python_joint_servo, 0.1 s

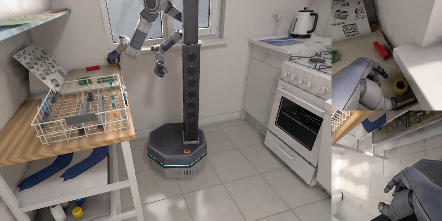R joints -6 -45 0 100 60 -70 0, 69 -4 828, -60 77 -22, 67 33 -67, 12, tips 15 27 124, 15 66 125, 7 43 74, -10 41 66, -21 39 60. L joints -20 36 -58 64 -11 -60 108, 479 -203 870, 13 -49 -86, -96 -26 0, 31, tips 15 -15 124, 15 -78 125, 6 -44 75, -10 -40 66, -21 -39 60. Torso joints 672. Base. Camera -1 1399 1328, 5 -87 -50, -100 -2 -6
right.servo_j([-0.113, -0.792, 0.002, 1.748, 1.055, -1.218, -0.004])
right.gripper.move(0.012)
right.move_thumb(0.015, 0.027, 0.124)
right.move_index(0.015, 0.066, 0.125)
right.move_middle(0.007, 0.043, 0.074)
right.move_ring(-0.010, 0.041, 0.066)
right.move_little(-0.021, 0.039, 0.060)
left.servo_j([-0.353, 0.630, -1.004, 1.123, -0.187, -1.046, 1.889])
left.gripper.move(0.031)
left.move_thumb(0.015, -0.015, 0.124)
left.move_index(0.015, -0.078, 0.125)
left.move_middle(0.006, -0.044, 0.075)
left.move_ring(-0.010, -0.040, 0.066)
left.move_little(-0.021, -0.039, 0.060)
torso.move(0.672)
base.move(0.000, 0.000, 0.000)

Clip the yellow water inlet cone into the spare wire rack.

right.move_index(0.015, 0.065, 0.125)
left.servo_j([-0.380, 0.646, -0.997, 1.087, -0.184, -1.034, 1.904])
left.move_middle(0.006, -0.043, 0.074)
left.move_ring(-0.010, -0.041, 0.066)
left.move_little(-0.021, -0.040, 0.059)
